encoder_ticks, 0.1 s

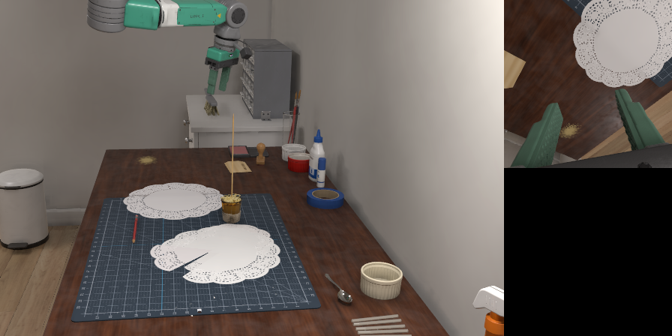R joints 7 74 -101 121 81 -95 63, 195 285 333, -12 -17 -98, 80 -60 0, 54. Torso joints 430. Camera 1898 132 663, -94 14 -32, 15 99 2
2124,2887,903,3425,2973,967,2768,54,430

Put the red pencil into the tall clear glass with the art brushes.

2146,2901,842,3394,2955,973,2557,45,430
